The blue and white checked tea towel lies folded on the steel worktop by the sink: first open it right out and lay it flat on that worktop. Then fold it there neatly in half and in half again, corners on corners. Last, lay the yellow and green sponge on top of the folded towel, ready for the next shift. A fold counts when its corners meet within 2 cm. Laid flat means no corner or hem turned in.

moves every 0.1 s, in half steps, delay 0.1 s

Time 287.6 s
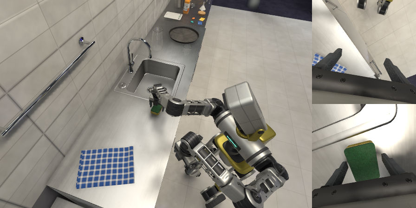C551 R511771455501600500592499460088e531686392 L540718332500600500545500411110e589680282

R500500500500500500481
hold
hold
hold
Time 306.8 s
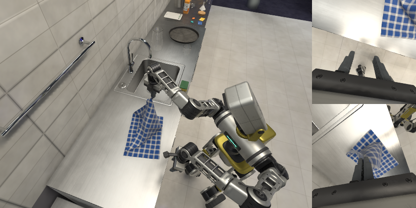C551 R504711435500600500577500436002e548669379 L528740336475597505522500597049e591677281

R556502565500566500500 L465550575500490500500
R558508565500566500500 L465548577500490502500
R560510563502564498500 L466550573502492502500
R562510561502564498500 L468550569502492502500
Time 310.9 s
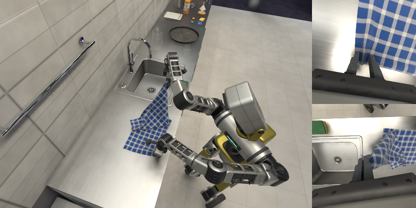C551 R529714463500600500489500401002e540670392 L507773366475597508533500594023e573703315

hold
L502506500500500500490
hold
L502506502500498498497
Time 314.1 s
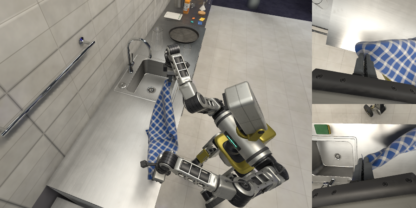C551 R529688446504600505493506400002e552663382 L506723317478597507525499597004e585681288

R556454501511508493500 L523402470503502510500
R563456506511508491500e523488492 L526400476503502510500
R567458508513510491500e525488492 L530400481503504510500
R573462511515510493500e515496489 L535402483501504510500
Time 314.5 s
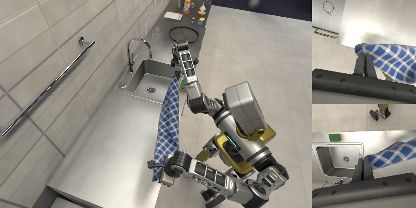C551 R541678446509599514488515402002e556661379 L511701310472595510527498596004e592672285

R579474511514510495500 L535412483501504508500
R574516513508510497500 L529460487498504500500
R560560515500510502500 L523518492495504492500
R533586511492506505500 L510568499495502484500
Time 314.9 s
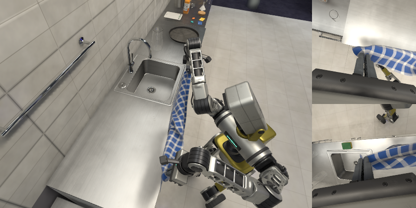C551 R558674448514597521481524405002e560660376 L519684307467594511531500595004e598666283

R511598507489502507500e468528497 L500596504494500480500e485524491
R499600508487500507500e456532506 L497608508492500479500
R495598509487502509500 L495608509492500481500
R487598509487500509500 L493606511492500483500
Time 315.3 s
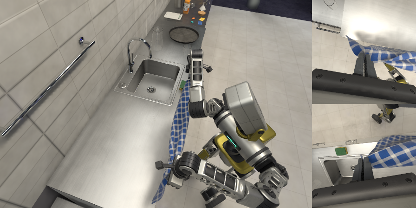C551 R562695450509599513478515404002e554666375 L520703307481598506531500595004e596671281

R477596512487500509500e474510520 L487602511493498485500
R462592520489500507500e468512527 L477596516493498489500
R446586523491500507500e463516531 L470586521491500495500
R432574526495500507500e459522534 L462572522490500503500
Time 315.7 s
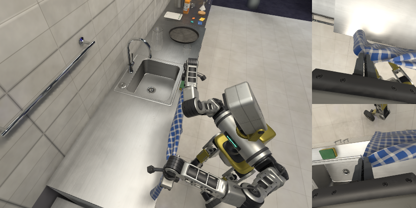C551 R557716453503600503477504403002e548669380 L517725310492600501531502595004e588680284

R420560531496500504500e461524534 L456558522491500507500
R411548534e463526535 L450542525493500511500
R407540534e465528535 L448532525493500515500
R405536533e467530535 L450528525491500517500
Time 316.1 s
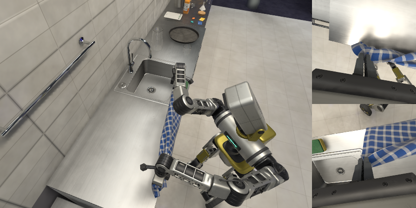C551 R540731460501600500477500403002e539674388 L508739315489599494531509595004e581686292

R403534533500500504500e471528537 L450526525494500519500
R401534533502500504500e473528539 L448526525496500518500
R401532533502500504500 L450524525498500520500
R398530531505500506500 L450522527498502522500
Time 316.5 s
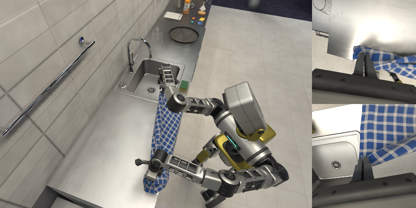C551 R519739467500600500477500403002e532681396 L496745320476597490529517594004e577691300

R398528531505500508500 L450520527500502522500
R396528529507500509500 L452520526504502524500
R396528529507500511500 L452520524506502526500
R396526527507500513500 L452520524506502526500
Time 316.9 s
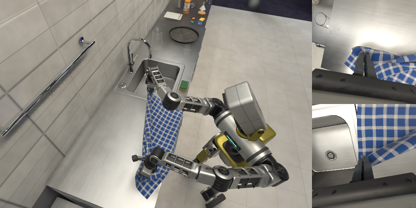C551 R497746474496600503477502403002e527688405 L485750326460591491527522594004e575696305

R394524528509500513500 L452518526508502527500
R394526526509500513500 L454516528511504529500
R396526523509500515500 L456518526511504529500
R406536523509500515500 L466530523510504523500
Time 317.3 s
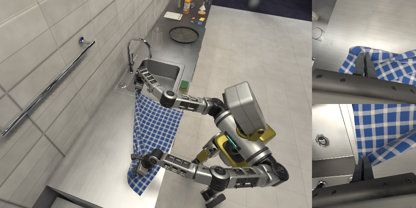C551 R474753480487599509476505403002e524697417 L475754332442581497525521595004e574701307

R423548519509500511500 L478544518509504515500
R461552508505500508500 L497554506504502504500
R494548499 L514554497501500494500
R506528495 L513534493499500492500
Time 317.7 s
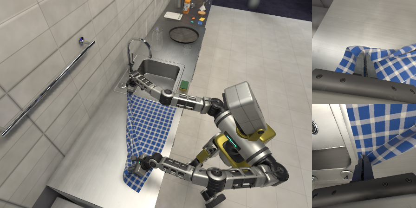C551 R459763484479597514475508403002e523706427 L470763336433574504525517595004e573708307

R504510498 L506512495
hold
hold
hold
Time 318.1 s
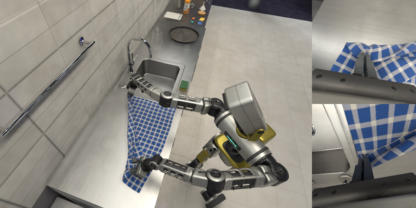C551 R460767483479597514476508403002e523708425 L472767335436577504526517595004e573710307

hold
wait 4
R500500500502500500540 L500500500500498500540
R500500500502500500540 L500500500500500500540
R500500500500500500540 L500500500500500500533
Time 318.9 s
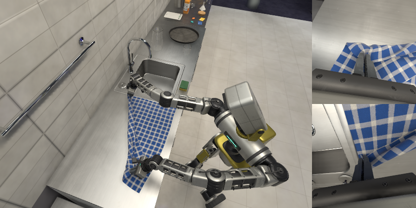C551 R460767483479597514476509403007e523708425 L472767335436577503525517595015e573710307

R500500500500500500510
hold
hold
hold
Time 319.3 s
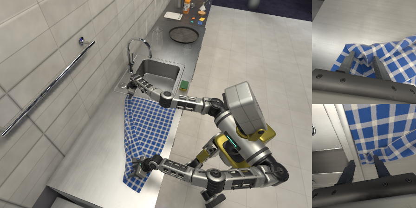C551 R460767483479597515476509403048e523708424 L472767335436577503525517595048e573710307

hold
R502488500 L504490500
R504468498 L514472499
R508454495 L522460498
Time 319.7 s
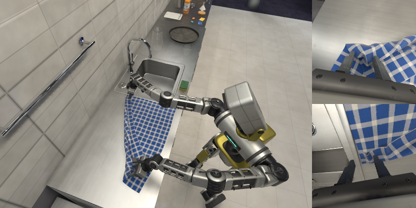C551 R460765483479597515476509403048e523707424 L473766335436577503525517595048e573709307

R508450495 L524458498
R519464490502486496500 L521464490500502498500
R541484484505460491500 L520470476501504494500
R556494479509442489500 L524480456503510486500
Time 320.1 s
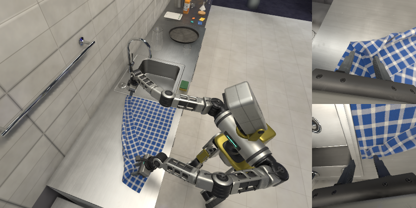C551 R463756482479597514480510403048e523701421 L477758334436577503526517595048e575700300

R560498477509436487500 L533490439504518474500
R560500477509436485500e508472457 L538502432507526467500
R560502477509436485500e511470461 L538512432509528467500
R560500477509434487500 L531524447508522475500
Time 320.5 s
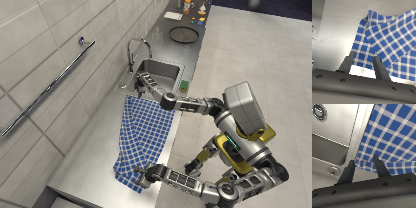C551 R477756476482598511532516407048e524695410 L485756320454588515542506591048e578701290

R558500479509434487500 L517536470
R558500479507436487500 L507532487500502498500
R560500477505436490500 L502516498
R560498477505434490500
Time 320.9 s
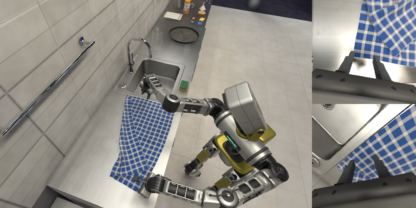C551 R490756471486599509574517435048e527690402 L488762314463591521549500587048e579706286

R560500479505434490500
R558500479505434490500
R558500479505434490500
R560500477503436490500
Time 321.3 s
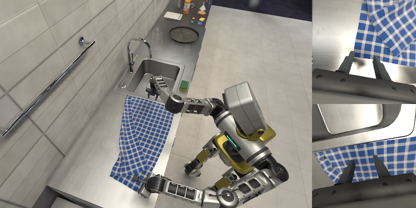C551 R504755466489599507597512479048e530684396 L488762314463591521549500587048e579706286

R560500477503436490500e521466486
R558498477501434492500
R560498479501434492500
R560500479501434492500
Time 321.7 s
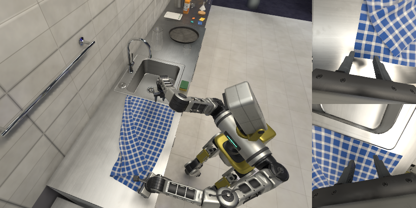C551 R517755461493600504596506528048e535676393 L488762314463590521549500587048e579706286

R558500477501434492500
R560500479499434492500
R560500479499434494500
R560504479497434494500
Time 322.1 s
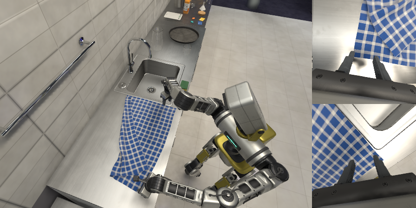C551 R530755456497600502571501571048e541670391 L488762314463591521549500587048e579706286

R558508477497434494500e529466507
R549520482497448494500e519474512
R535536487500472496500
R519536492500490498500
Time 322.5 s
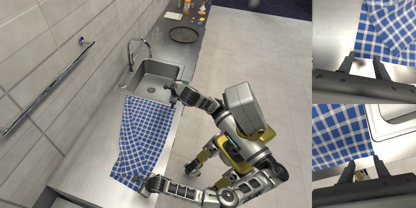C551 R542759452500600500535500594048e546663392 L488762314463590521549500587048e579706286

R508518497
R502504500500500500500
hold
hold
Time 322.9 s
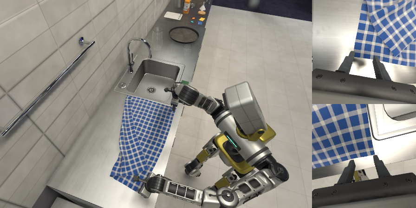C551 R544762451500600500533500594048e545663394 L488762314463590521549500587048e579706286

R498520500 L494520503497496494500
R498538500 L490538505495494488500
R498542502 L491542509495494488500
R498536500 L494534505495494492500
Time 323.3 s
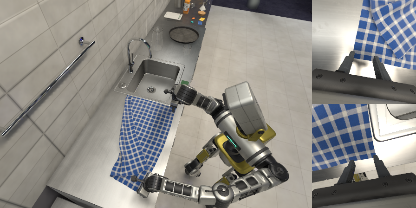C551 R543768451500600500533500594048e543664397 L487767315467593518546500589048e576709291

R500530500 L498528500
R500526500 L498526500
R500514500 L498514500
R500504500
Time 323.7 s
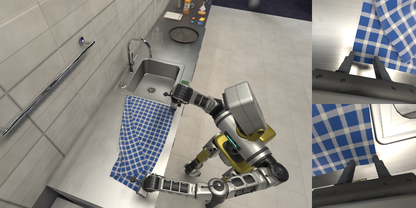C551 R543774451500600500533500594048e540667401 L486773315469594515544500590048e575713297

hold
R500504500500500500490 L500504500500500498490
R500504500500500500490 L500504500500500498490
R500504500500500500490 L500504502500500500497
